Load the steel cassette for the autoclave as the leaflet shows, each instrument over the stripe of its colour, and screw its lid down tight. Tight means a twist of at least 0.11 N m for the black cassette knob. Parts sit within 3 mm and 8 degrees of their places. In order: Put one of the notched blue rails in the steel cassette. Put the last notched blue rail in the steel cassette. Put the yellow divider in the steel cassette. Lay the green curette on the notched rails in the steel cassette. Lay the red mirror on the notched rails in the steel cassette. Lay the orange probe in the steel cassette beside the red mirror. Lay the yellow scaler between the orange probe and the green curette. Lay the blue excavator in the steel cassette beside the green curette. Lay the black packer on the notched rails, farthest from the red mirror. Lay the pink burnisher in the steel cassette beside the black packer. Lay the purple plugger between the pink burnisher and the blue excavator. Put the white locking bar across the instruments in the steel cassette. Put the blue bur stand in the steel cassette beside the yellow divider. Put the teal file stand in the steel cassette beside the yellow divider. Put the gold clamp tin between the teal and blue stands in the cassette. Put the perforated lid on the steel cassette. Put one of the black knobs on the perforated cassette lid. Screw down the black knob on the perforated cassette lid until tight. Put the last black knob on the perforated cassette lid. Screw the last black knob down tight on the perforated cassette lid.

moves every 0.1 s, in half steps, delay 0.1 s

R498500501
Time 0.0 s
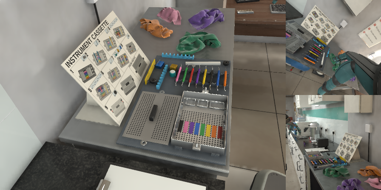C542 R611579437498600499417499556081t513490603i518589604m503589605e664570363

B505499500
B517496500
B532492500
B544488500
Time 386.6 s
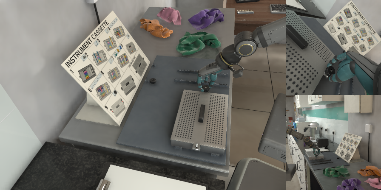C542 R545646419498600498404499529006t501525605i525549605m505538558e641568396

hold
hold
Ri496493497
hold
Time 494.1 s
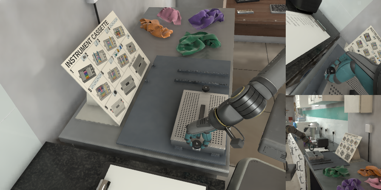C542 R526646355499600498405499532012t512522605i513556605m505537553e614573389

R500498503500540500500
R501498502500540500500t504514497m500501499
R501498502500540500500
R503498503500540500500
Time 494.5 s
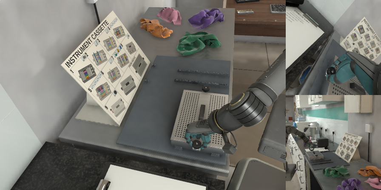C542 R526646355498600499415499552011t510522604i513556605m505537553e611575386

R501500504500540500500
R500500500500536500500
R499500498500526500500t506513497
R500500500500520500500
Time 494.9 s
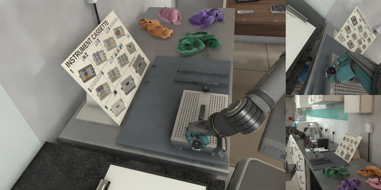C542 R526646355498600499429499570011t509523604i513556605m505538552e607577383

R501500502500516500500t508513497
R501500502500514500500
R501500502500514500500
R500498503500514500500t510513497i501488497
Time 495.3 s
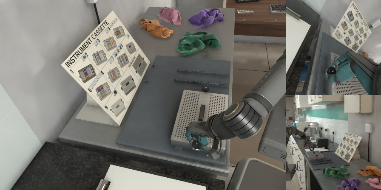C542 R526646355498600499436499577011t509523604i513556605m505538552e605579381

R501498502500496500500
hold
hold
hold
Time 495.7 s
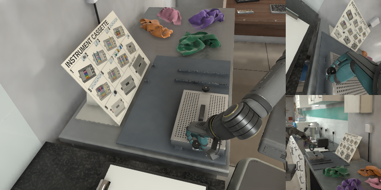C542 R526646355498600499437499578011t510523605i513556605m505538552e605579381

hold
Rt504507499i500494499
Rt499500500i500499500
Rt500499500i500501500
Rt500498500i500501500
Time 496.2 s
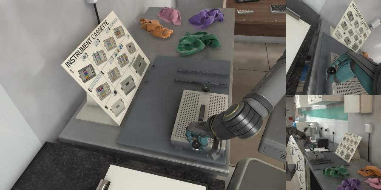C542 R526646355498600499436499577013t510522605i513557606m505538552e606579381

Rt501498500i500502500
Rt500497500i500502500
Rt500497500i500504500
Rt500497500i500502500m500500502
Rt502498500m500499505
Ri500499500
Rm500500505
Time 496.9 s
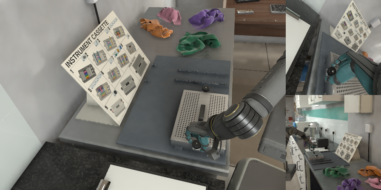C542 R526646355498600499436499577019t511518605i513562606m505537554e605579381

Rt501500500m500500505
Rm500500505
hold
hold
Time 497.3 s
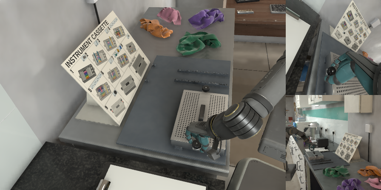C542 R526646355498600499436499577019t512517605i513561606m505537561e605579381

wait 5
R500500503500498500500
hold
R501498504500496500500
R501498504
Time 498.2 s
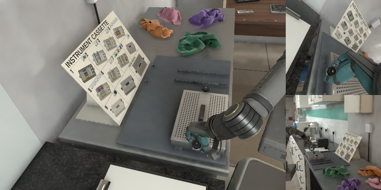C542 R526646355498600499436499577019t512517605i513561606m505537562e606578381

hold
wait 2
R503500503
hold
hold
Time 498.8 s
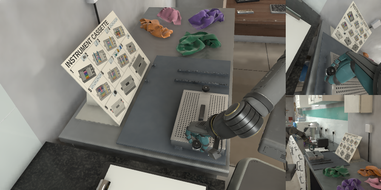C542 R526646355498600499435499576019t512517605i513561606m505537562e606578382

hold
Rt501504500i500496500
Rt501506500i500493500
Rt500506500
Rt500505500i500498500
Rt500503499i500494498
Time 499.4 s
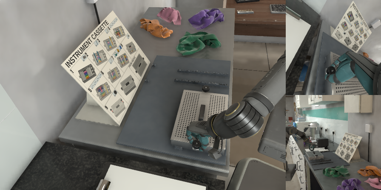C542 R526646355498600499435499576013t513522605i513557606m505537562e606578382

Rt501508498i501490497m500500498
Rt501512497i502485496m500500497
Rt501512496
Rt501513496i502486496m500500497
hold
Rt501512497m500500497
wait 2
Rm500500498
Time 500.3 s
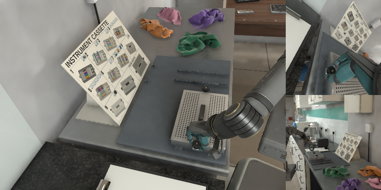C542 R526646355498600500435499576011t513523604i513556606m505537556e606578382

hold
hold
Rm500500498
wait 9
R501498502500504500500
R501498502500512500500
R500498503500520500500
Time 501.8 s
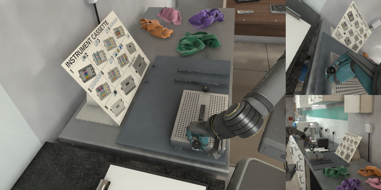C542 R526646355498600500435499576011t513523604i513556606m505537553e606578382

R500498503500524500500
R500498503500526500500
R501498502500526500500
R501498502500526500500
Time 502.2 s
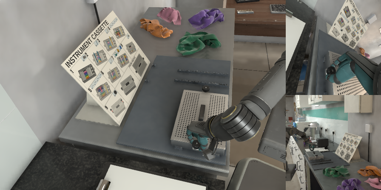C542 R526646355498600500445499584012t511522604i513556606m505537553e604580380

R503498503500526500500
R500498503500528500500t504513497m500501499
R500498503500528500500
R501498502500528500500
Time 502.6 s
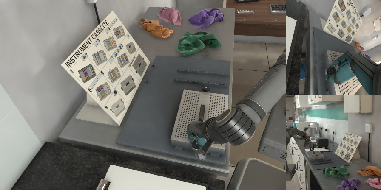C542 R526646355498600500459499591011t511523604i514555606m505537553e601583378

R503498503500526500500
R501500502500526500500
R500500503500526500500
R501500502500526500500
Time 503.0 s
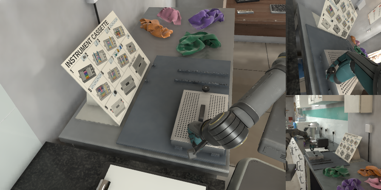C542 R526646355498600501473499596010t511523604i514555605m505538552e598586375

R503498503499524498500t505512497
R501498502499518498500
R500500503500514500500
R501500502500510500500
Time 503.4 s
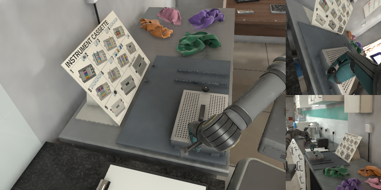C542 R525646355498600501486499599010t511524604i514554605m505538552e595589374

R501498502500510500500
R503498503500510500500
R500498503500510500500
R500498503500510500500t506512497i500489497
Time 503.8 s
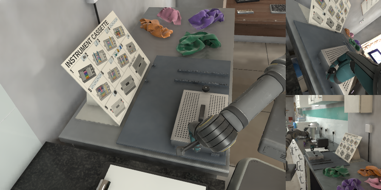C542 R525646355498600501492499600010t511524604i514554605m505538552e594591373

R501498502500508500500t501508497
R503498500500512500500
R503498500500516500500t498505498
R503498500499522498500
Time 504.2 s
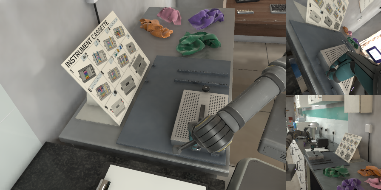C542 R525647355498600501498499600004t517529603i513552605m505538552e593592372

R501498502499524498500
R501498502500526500500
R503498503500526500500i501491497
R504498502500522500500
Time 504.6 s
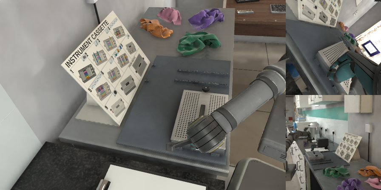C542 R524647355498600501511499599004t515528603i513551605m505538552e590596371

hold
hold
Rt499508498i501490497
hold
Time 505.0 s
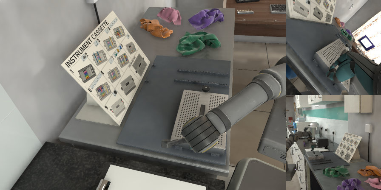C542 R524647356498600502521499598003t515528603i514550605m505538552e588599370

R504498499
Ri501490497
R501498502t499508498
Rt499504499i501495498m500500502
Rt499495501i500504500m500499506
Rt498490501i499510500
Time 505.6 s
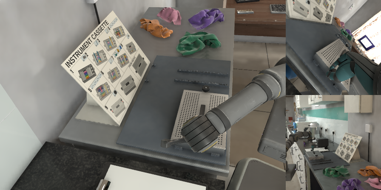C542 R524646356498600502521499598003t514528604i514550605m506538553e588600370

Rt498489501i498511501m500499507
Ri499510500
Ri499505500m500499503
Rt500499500i500501500m500500502
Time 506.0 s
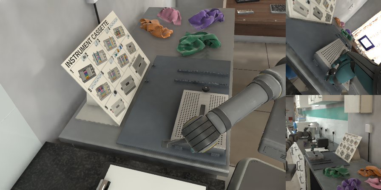C542 R524646355498600502521499598018t513518605i513562605m506536561e588600370

Ri500499500
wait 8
R503498503500490500500
R504498505500472500500
R505498506500456500500
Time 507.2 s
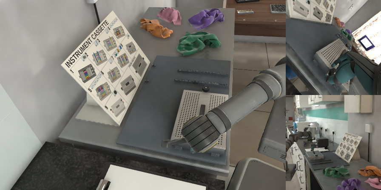C542 R524646356498600502520499598019t513517605i513562605m506536562e588599370

R506498508500448500500
R506498508500442500500
R506498508498436501500
R505498509498430501500
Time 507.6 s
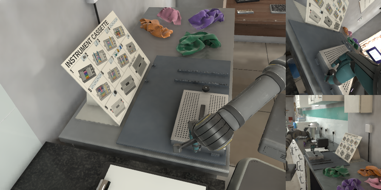C542 R525646357498600501492499600019t513517605i513561605m506536562e594590373

R505498509500426500500
R504498507500422500500t498503499
R504498507500422500500t496505499
R500498503500516500500
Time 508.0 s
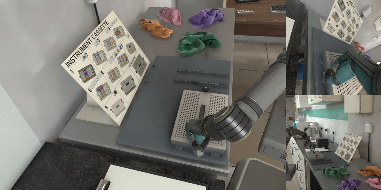C542 R525646357497600500451499587022t516514605i513561605m506536562e603581379

Rt493506499
Rt492507499
Rt494507499
Rt496507499
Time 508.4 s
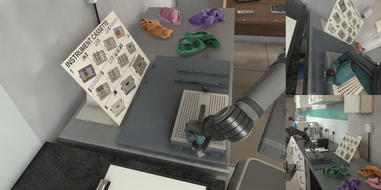C542 R525646357498600500456499590021t513515605i513561605m506536562e602582378

Rt496502499i500505500
R501498507500506500500t496496499i500509500
R501498507500508500500t496494499
R500500506500510500500t497494499
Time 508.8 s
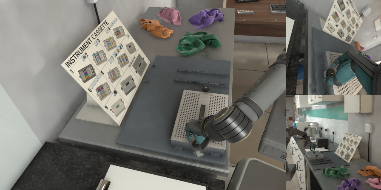C542 R525646357497600500458499591025t512514604i513566605m506536562e601582378

R500500503500510500500t498496500i500502500
R500500503500512500500t501497500
R501498502500512500500t503499501
R501498502500512500500
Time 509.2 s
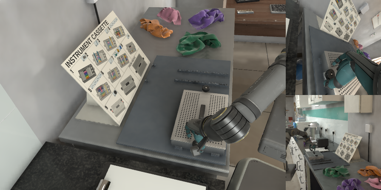C542 R525646357497600500463499593033t509508604i513570605m506536562e600583377

R501498502500510500500
R501500502500508500500t501500500
Rt501500500
hold
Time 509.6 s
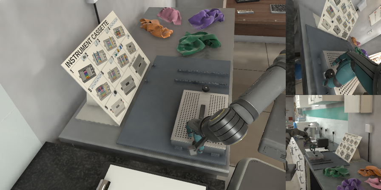C542 R526646357497600501469499595033t512508605i513571605m506536562e599584377

R500498503500502500500
hold
hold
hold
hold
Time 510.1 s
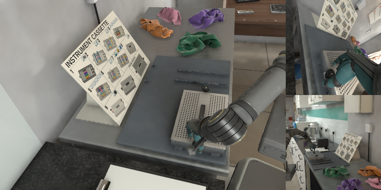C542 R525646357497600501471498596033t513507605i513571605m506536562e599584376

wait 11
R501500502500490500500
R503498503500470500500
R501498504500454500500
R502498506500444500500
R503498503500442500500
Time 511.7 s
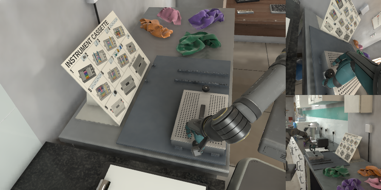C542 R526646357497600501458498591033t513507605i513571605m506536562e602582378

R503498503500440500500
R503498503500450500500
hold
hold
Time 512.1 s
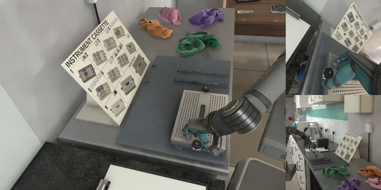C542 R526646358497600500430498572033t513507605i513571605m506536562e608577383

R498498504498496501500
hold
hold
hold
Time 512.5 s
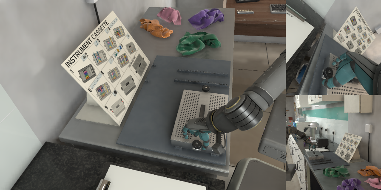C542 R526646358497600499426498567033t513507605i513571605m506536562e609576384

hold
Rt500505500i500495500
hold
Ri500495500
Rt500504500i500495500
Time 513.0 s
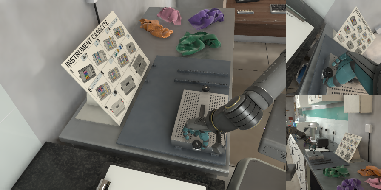C542 R526646358497600499426498567028t513511605i513566605m506536562e609576384

Rt500499500i500495500
Ri500495500
Ri500495500
Ri500495500
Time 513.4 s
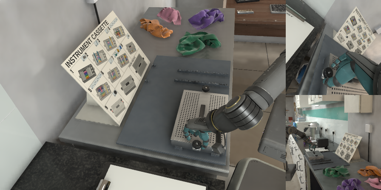C542 R526646358497600499426498567026t513510605i513561605m506536562e609576384

Ri500495500
Ri500495500
Ri500495500
Ri500495500
